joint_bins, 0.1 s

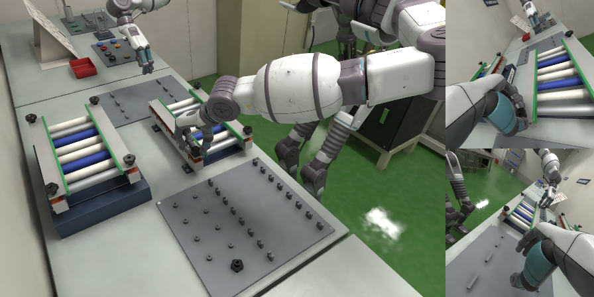R joints 99 68 -82 86 122 -76 -79, 671 -429 126, 0 0 -100, 0 100 0, 52, tips 21 22 153, 34 94 155, 9 94 154. L joints 123 48 -116 101 105 -35 -18, 728 133 111, 0 0 -100, -48 88 0, 22, tips 25 -35 153, 34 -79 155, 8 -77 154. Torso joints 483. Base. Camera 1034 774 723, -40 -64 -66, -85 53 0

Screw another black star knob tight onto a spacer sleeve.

128 128 128 128 128 128 128 111 128 128 128 128 128 128 128 128 128 128 128 128 128 128 128 128 50 128 130 128 128 127 128 128 127 128 128 128 128 128
